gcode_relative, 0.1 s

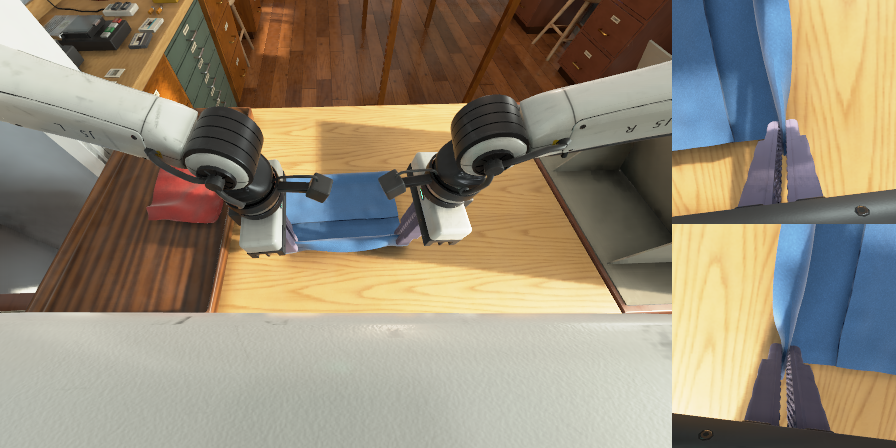R 363 -128 68, 8 9 -99, 99 8 9, 7. L 347 87 68, 9 -8 -99, -99 -8 -8, 6. Base. Head 0 60. Camera 137 0 504, 50 0 -87, 0 -100 0

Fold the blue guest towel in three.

T1 G91 G1 X6.1 Y0.2 Z4.9 A0.0 B0.8 C0.1 S7.5
T2 G91 G1 X5.5 Y0.8 Z4.8 A0.0 B0.3 C0.0 S7.0
